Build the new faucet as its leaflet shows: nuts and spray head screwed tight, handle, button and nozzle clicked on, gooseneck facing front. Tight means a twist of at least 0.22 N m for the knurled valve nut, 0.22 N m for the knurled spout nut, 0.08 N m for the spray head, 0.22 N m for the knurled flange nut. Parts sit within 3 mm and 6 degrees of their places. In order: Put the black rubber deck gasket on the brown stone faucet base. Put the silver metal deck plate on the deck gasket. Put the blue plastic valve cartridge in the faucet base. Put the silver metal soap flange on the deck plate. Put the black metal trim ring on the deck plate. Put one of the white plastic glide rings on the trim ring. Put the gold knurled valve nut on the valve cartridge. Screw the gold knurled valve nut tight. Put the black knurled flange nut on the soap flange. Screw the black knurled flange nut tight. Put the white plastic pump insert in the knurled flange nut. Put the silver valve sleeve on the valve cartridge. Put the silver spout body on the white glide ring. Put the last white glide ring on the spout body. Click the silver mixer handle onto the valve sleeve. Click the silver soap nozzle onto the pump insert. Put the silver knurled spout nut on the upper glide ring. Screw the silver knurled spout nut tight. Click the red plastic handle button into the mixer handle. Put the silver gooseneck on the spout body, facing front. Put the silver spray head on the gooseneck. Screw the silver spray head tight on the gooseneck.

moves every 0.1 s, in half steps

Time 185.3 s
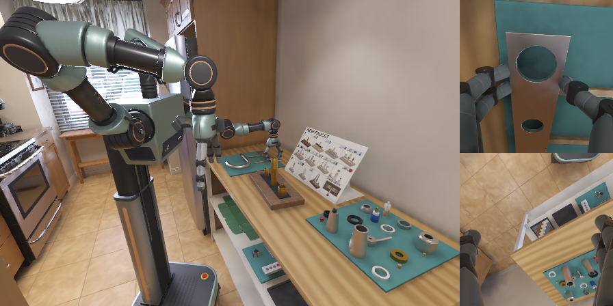C521 R486557380500600500514500599126t500425646i512574647m488574647e409482371 L567644599500600499405500470052t500534645i512465646m488465646e490585577

L499478498505500502500
L499482498
L497488499503500501500
hold
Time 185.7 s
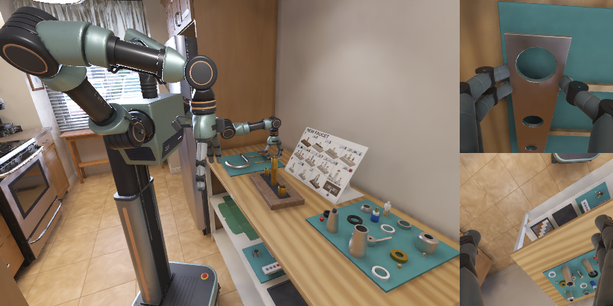C521 R486557380500600500514500599126t500425646i512574647m488574647e409482371 L567642599499600501405500470052t500534645i512465646m488465646e491584576

hold
L497496499
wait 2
L496498500
L496502500
L496506500
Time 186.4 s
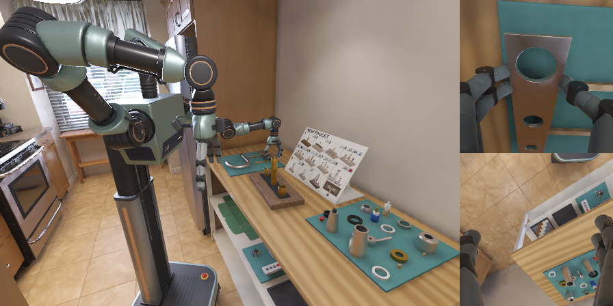C521 R486557380500600500514500599126t500425646i512574647m488574647e409482371 L567642599499600501405500470052t500534645i512465646m488465646e491584576

L497508499
L497508499
L499506498
L497508499
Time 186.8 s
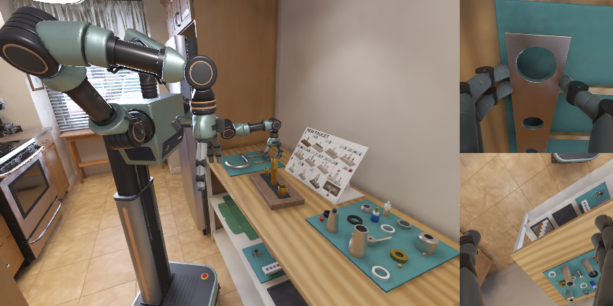C521 R486557380500600500514500599126t500425646i512574647m488574647e409482371 L567644599499600501405500470052t500534645i512465646m488465646e491584576

L497508499499500498500
L497508499
L497508499
L497508499
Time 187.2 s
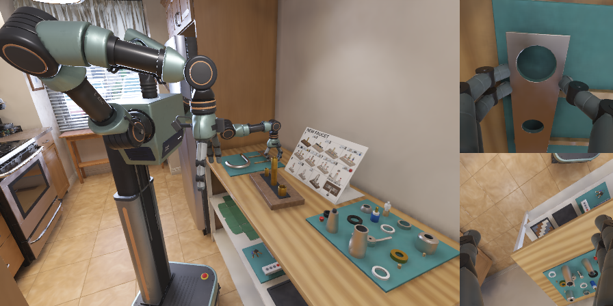C521 R486557380500600500514500599126t500425646i512574647m488574647e409482371 L567647599500600501405500469052t500534645i512465646m488465646e491585576

L497506499
L497504499
hold
hold
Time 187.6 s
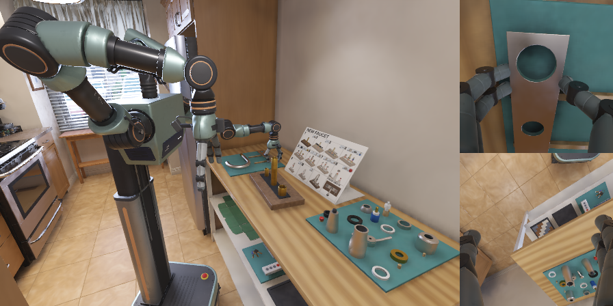C521 R486557380500600500514500599126t500425646i512574647m488574647e409482371 L567648599500600501405500469052t500534645i512465646m488465646e491585575

Lt500474492i500522495m500521495
Lt500488498i500510499m500510499
Lt500501500i500499500m500499500
Lt500502500i500498500m500498500
Lt500502500i500497500m500497500
Lt500503500i500496500m500496500
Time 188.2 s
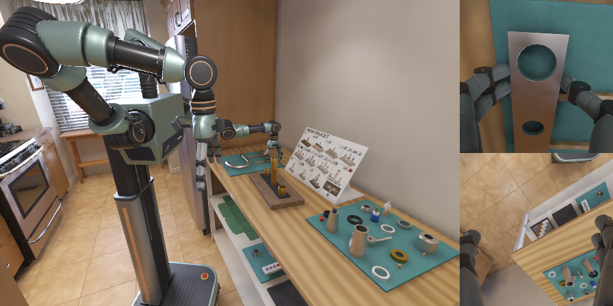C521 R486557380500600500514500599126t500425646i512574647m488574647e409482371 L567648599500600501405500470057t500537645i512463647m488463646e491585575

Lt500508500i500493500m500493500
Li500495500m500495500
Li500497500m500497500
Lt500502500
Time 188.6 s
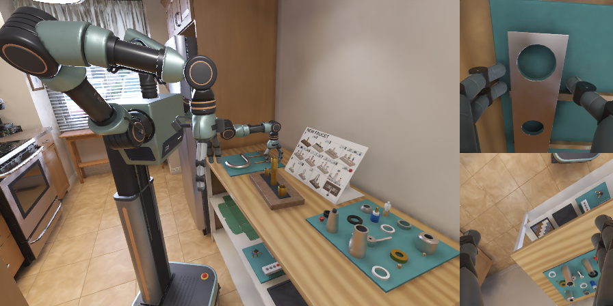C521 R486557380500600500514500599126t500425646i512574647m488574647e409482371 L567648599500600501405500470069t500543645i512457647m488457646e491585575

hold
hold
L496488502499500498500
L496480506497500499500
L492478516
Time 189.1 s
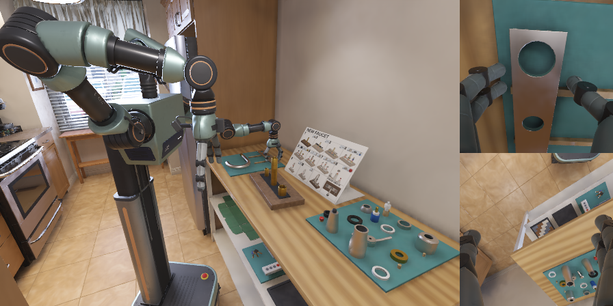C521 R486557380500600500514500599126t500425646i512574647m488574647e409482371 L567646600500600500405500470070t500544646i512457647m488457646e490585576

L487480527
L483488537
L483494542
L482498544
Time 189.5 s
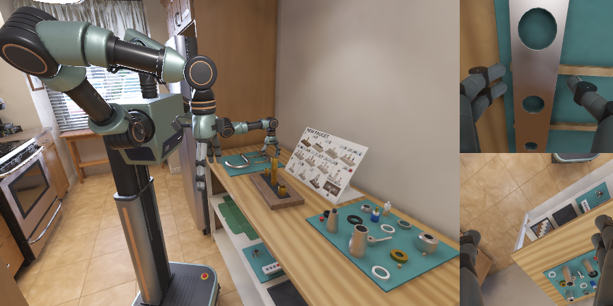C521 R486557380500600500514500599126t500425646i512574647m488574647e409482371 L564644608500600500405500469070t500544646i512457647m488457646e489583580

L482496544
L482496540
L484496535
L487498527
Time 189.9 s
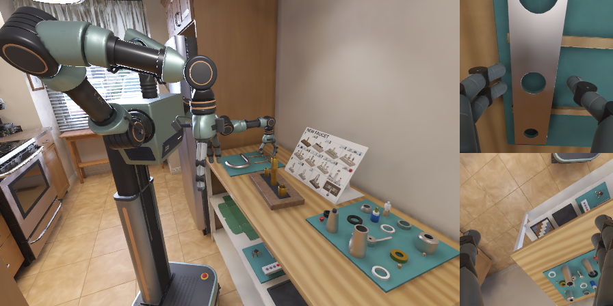C521 R486557380500600500514500599126t500425646i512574647m488574647e409482371 L561644615500600500405500469070t500544646i512457647m488457646e488581584

L492498518
L495498509
hold
hold
hold
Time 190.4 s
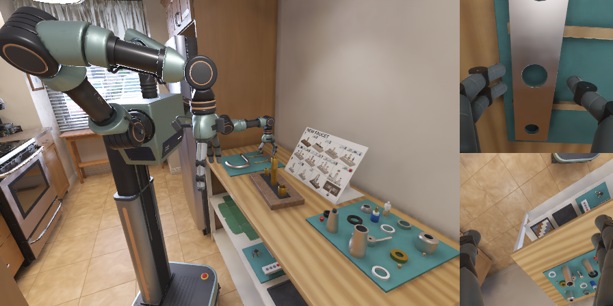C521 R486557380500600500514500599126t500425646i512574647m488574647e409482371 L561644618500600500405500470070t500544646i512457647m488457646e488580584

L496500502
L498504505
L499508507
L500508504
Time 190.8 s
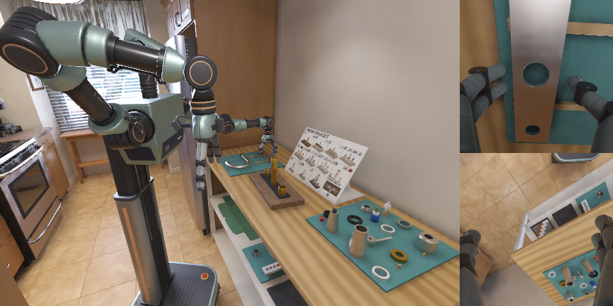C521 R486557380500600500514500599126t500425646i512574647m488574647e409482371 L561645619500600500405500470070t500544646i512457647m488457646e489578584

L497508503
L497508503
L498508501
L497508499
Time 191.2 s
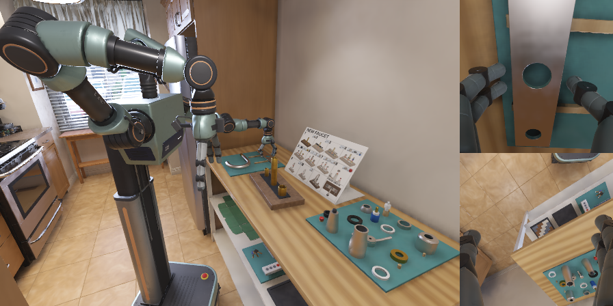C521 R486557380500600500514500599126t500425646i512574647m488574647e409482371 L561648619500600500405500470070t500544646i512457647m488457646e491577583

L497506497
hold
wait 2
Lt500495500i500505500m500505500
hold
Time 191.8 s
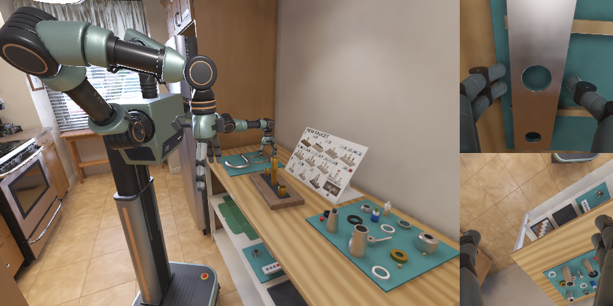C521 R486557380500600500514500599126t500425646i512574647m488574647e409482371 L561649619500600500405500470066t500542646i512459647m488459646e491577583

Lt500495500i500505500m500505500
Lt500495500i500505500m500505500
Lt500495500i500505500m500505500
Lt500495500i500505500m500505500
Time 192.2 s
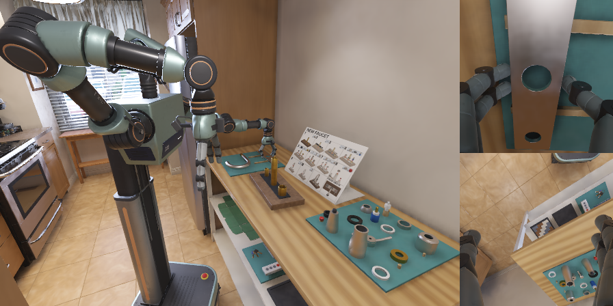C521 R486557380500600500514500599126t500425646i512574647m488574647e409482371 L561649619500600500405500470055t500537646i512464647m488464647e491577583

Lt500500499i500501500m500501500
Lt500492498i500506499m500506499
Lt500481495i500514497m500514497
Lt500471492i500522495m500522495
Lt500472492i500522495m500522495
Lt500471491i500523494m500523495
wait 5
L497494499
hold
hold
hold
R496496500 L496490500
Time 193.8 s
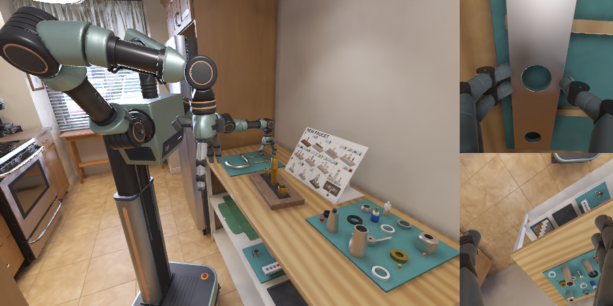C521 R486557380500600500514500599126t500425646i512574647m488574647e409482371 L561649619500600500405500470052t500535645i512466646m488466646e491577583

R496486500e503486503 L496482500e504484498
R497472497e504472500 L497470499e503470497
R497462497e504460500 L498458496e503458497
R497452497e504452505 L497446497e500458500
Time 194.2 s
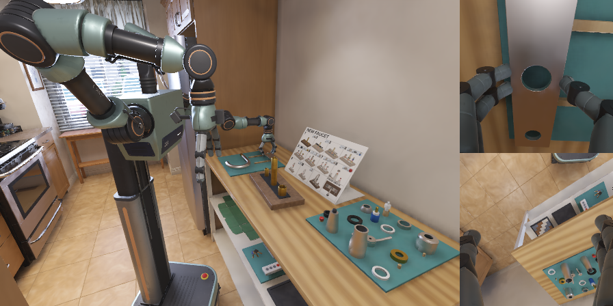C521 R486551380500600500514500599126t500425646i512574647m488574647e409477371 L561642619500600500405500470052t500535645i512466646m488466646e491573583

R495446498e504448509 L495438498e498458501
R495446498e503450507 L496442500e498456501
R496452500e503454503 L497448499e502454499
R497458499e505456502 L497452497e504454498
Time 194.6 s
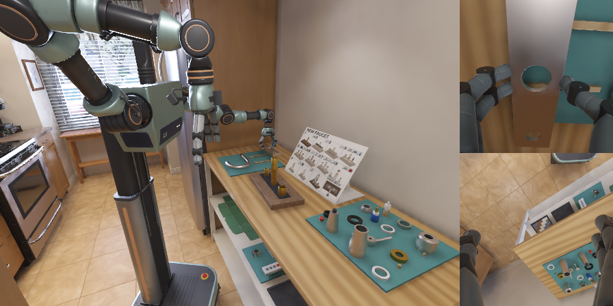C521 R486540380500600500514500599126t500425646i512574647m488574647e408467372 L561632619500600500405500469052t500535645i512466646m488466646e490564584

R499458498e505454502 L497452497e504454498
R497458497e504454500 L497454497e503454497
R495458498e504456500 L497454497e503454497
R495456498e504454500 L497452497e503452497
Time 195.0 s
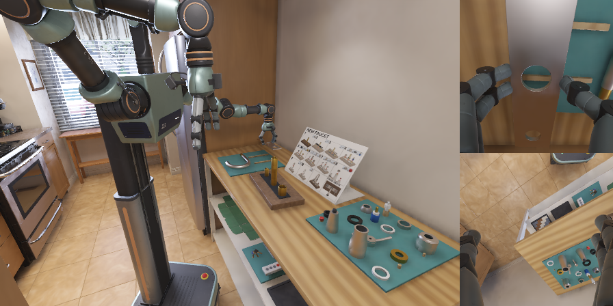C521 R486532380500600500514500599126t500425646i512574647m488574647e408458372 L561623619500600500405500470052t500535645i512466646m488466646e490555584

R496454500e505454502 L496450500e504454498
R497454499e504452505 L496450500e504454498
R497458497e505456502 L497454499e504456498
R497460497e504458500 L497454497e503456497
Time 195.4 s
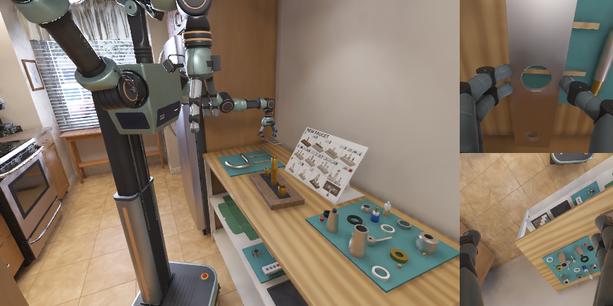C521 R486523380500600500514500599126t500425646i512574647m488574647e408449372 L561614619500600500405500469052t500535645i512466646m488466646e490546584

R497458497e504456500 L497452497e503454497
R495456498e505454502 L495452498e504454498
R495460498e504456500 L495456498e505452496
R496470500e507462495 L496466500e508454494
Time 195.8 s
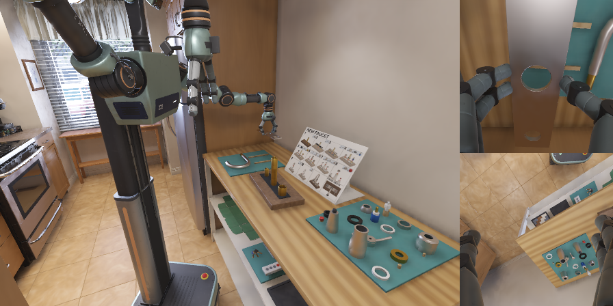C521 R486514380500600500514500599126t500425646i512574647m488574647e408440371 L561605619500600500405500469052t500535645i512466646m488466646e490537584

R497484499 L497478499
R497494497
hold
hold
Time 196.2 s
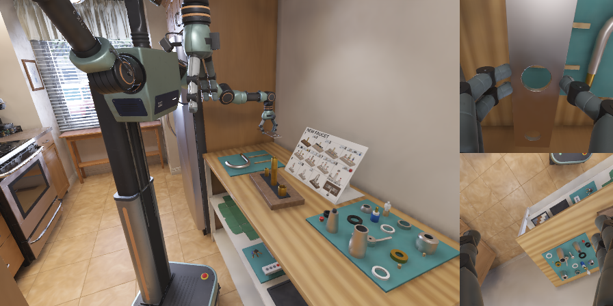C521 R487513380500600500514500599126t500425646i512574647m488574647e409437371 L561604619500600500405500470052t500535645i512466646m488466646e491533583

hold
L495494498
L494494492
L495496476
L494496459
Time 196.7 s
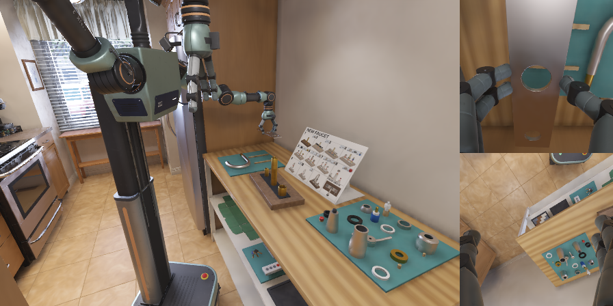C521 R486513380500600500514500599126t500425646i512574647m488574647e409437371 L561604618500600500405500470052t500535645i512466646m488466646e489536584

L493494442
L494492433
L494492429
L493494431
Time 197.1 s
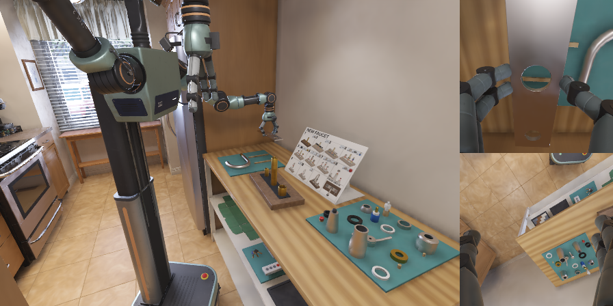C521 R486513380500600500514500599126t500425646i512574647m488574647e409437371 L560604605500600500405500470052t500535645i512466646m488466646e483545582

L494494433
L495492435
L495490431
L495488431500502500500
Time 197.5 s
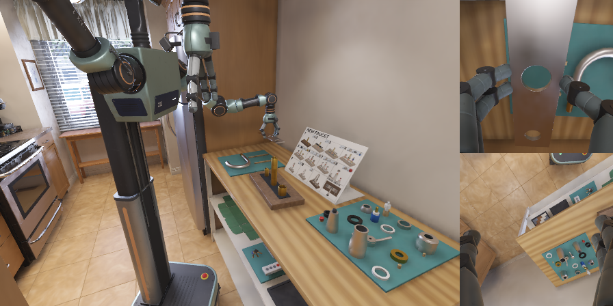C521 R486513380500600500514500599126t500425646i512574647m488574647e409437371 L560603593500600500405500470052t500535645i512466646m488466646e481550578

L497490430
L499490429502504499500
L501492430502504499500
L501494430501504502500
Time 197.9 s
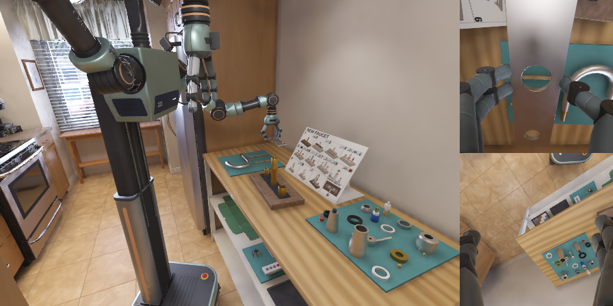C521 R486513380500600500514500599126t500425646i512574647m488574647e409437371 L560602576501600501404501472052t500535645i512466646m488466646e480555571

L502494432501504502500
L501492430
L501492430502504499500
L500492433
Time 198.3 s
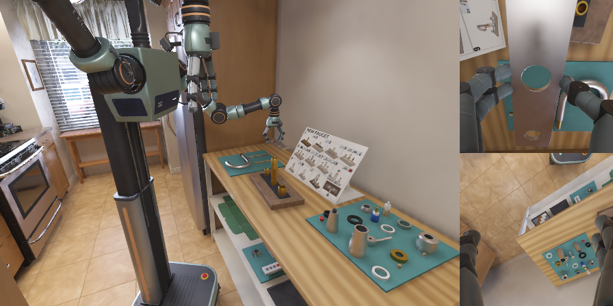C521 R487513380500600500514500599126t500425646i512574647m488574647e409437371 L561602562500600502403500474052t500535645i512466646m488466646e482558562

L500492433502504499500
L500492433
L500494433500502500500
L502494432
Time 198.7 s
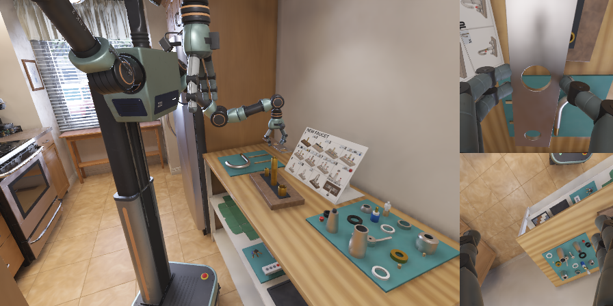C521 R486513380500600500514500599126t500425646i512574647m488574647e409437371 L561601547500600503403501476052t500535645i512466646m488466646e483560551

L500494433
L500494433
L500496433
L499496435
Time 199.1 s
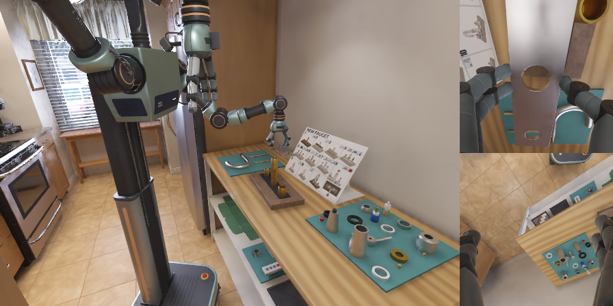C521 R486513380500600500514500599126t500425646i512574647m488574647e409437371 L562601533500600503403501476052t500535645i512466646m488466646e484560540

L499496434
L495496435
L483494442
L469496450
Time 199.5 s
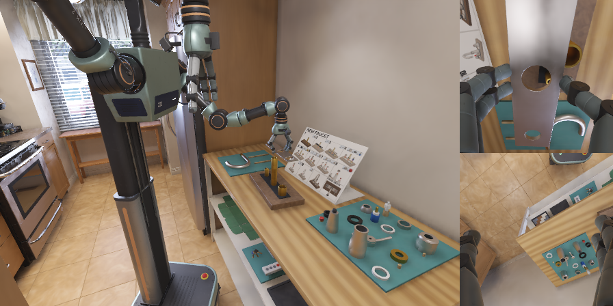C521 R486513380500600500514500599126t500425646i512574647m488574647e409437371 L561600520500600503403501476052t500535645i512466646m488466646e484559531

L461502462
L462506477
L469506489
L480504498
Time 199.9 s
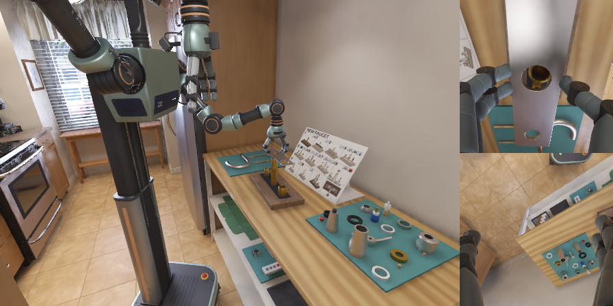C521 R486513379500600500514500599126t500425646i512574647m488574647e409437371 L555602514500600503403501476052t500535645i512466646m488466646e478563526

L489502500
hold
hold
hold
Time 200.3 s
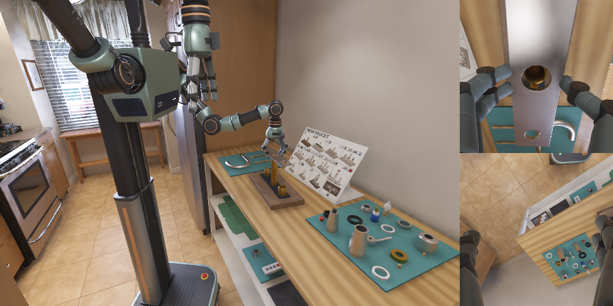C521 R486513380500600500514500599126t500425646i512574647m488574647e409437371 L553603513500600503403501476052t500535645i512466646m488466646e477564525

hold
hold
L497498503
L498498505
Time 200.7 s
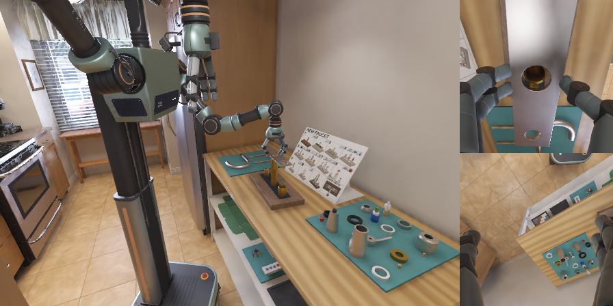C521 R486513380500600500514500599126t500425646i512574647m488574647e409437371 L553603513500600503403501476052t500535645i512466646m488466646e477564526

Lt500472492i500523495m500523494
hold
hold
hold
L496498502
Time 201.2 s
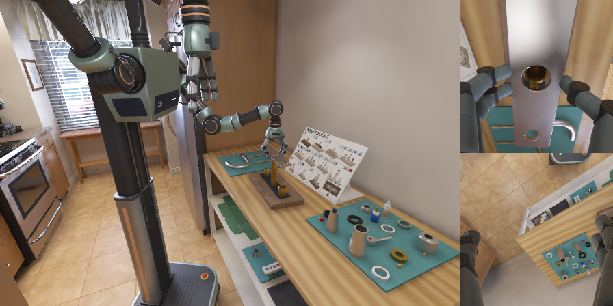C521 R486513380500600500514500599126t500425646i512574647m488574647e409437371 L553603514500600503403501476052t500535645i512466646m488466646e477564526

L496502502
L498506501500502500500
L498506501
L498506501
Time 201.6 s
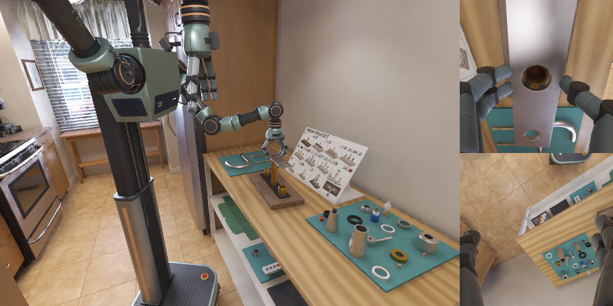C521 R486513380500600500514500599126t500425646i512574647m488574647e409437371 L553604514500600503403501477052t500535645i512466646m488466646e476564526

L496508502
L496508502
L497508503
L497510503
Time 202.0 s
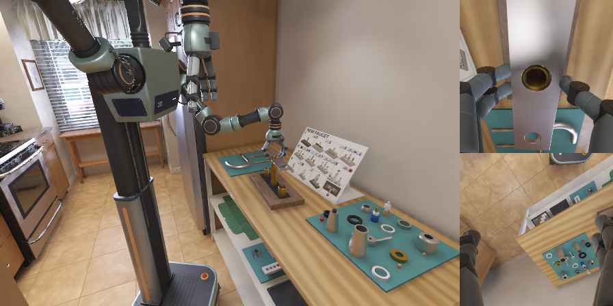C521 R486513380500600500514500599126t500425646i512574647m488574647e409437371 L553606514500600503403501477052t500534645i512466647m488466646e476564526

L496508502
L496506502
L498506501
L496508502
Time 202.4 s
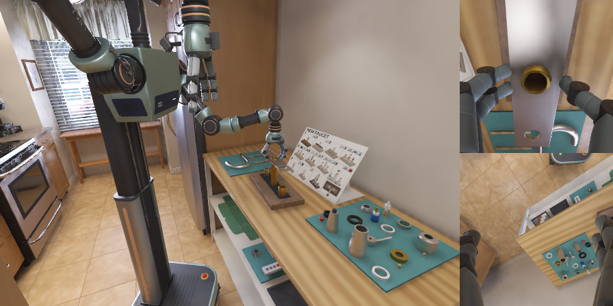C521 R487513380500600500514500599126t500425646i512574647m488574647e409437371 L553609514500600503403501477052t500534645i512466647m488466646e475565526

L496508502
L496508502
L496508502
L496506502
